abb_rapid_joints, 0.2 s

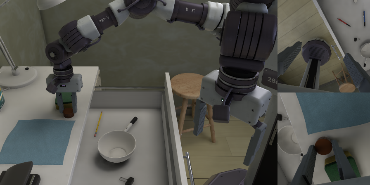R joints -64 137 11 54 -32 51 73, 571 -558 220, 10 10 -99, 71 -71 0, 36. L joints 130 -4 -115 67 -84 47 154, 535 -2 436, 0 0 -100, 0 -100 0, 104. Torso joints 607. Camera 933 163 830, -58 -59 -57, -71 70 0
T_ROB_R: MoveAbsJ [-64.0,137.1,10.6,54.0,-31.6,51.3,73.0], vmax, fine, tool0;
T_ROB_R: g_MoveTo 36.3;
T_ROB_L: MoveAbsJ [130.1,-3.8,-114.6,66.6,-83.8,46.9,153.9], vmax, fine, tool0;
T_ROB_L: g_MoveTo 104.0;
Set_torso [606.8];

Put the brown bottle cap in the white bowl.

T_ROB_R: g_MoveTo 0.3;
